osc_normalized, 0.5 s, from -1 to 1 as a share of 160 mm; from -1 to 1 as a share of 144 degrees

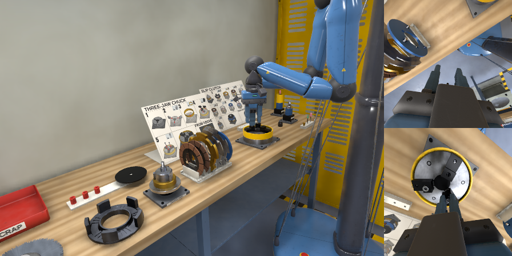R 392 -42 112, 0 0 -100, -26 96 0, 11. L 340 229 218, 1 0 -100, -93 -36 -1, 38. Base. Camera 166 1216 533, 40 -86 -33, -91 -40 -7

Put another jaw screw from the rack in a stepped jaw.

[0.002, -0.003, 0.000, 0.002, 0.001, -0.305, 0.99, 0.000, 0.000, 0.000, 0.000, 0.000, 0.000, 0.19, 0.000, 0.000, 0.000]
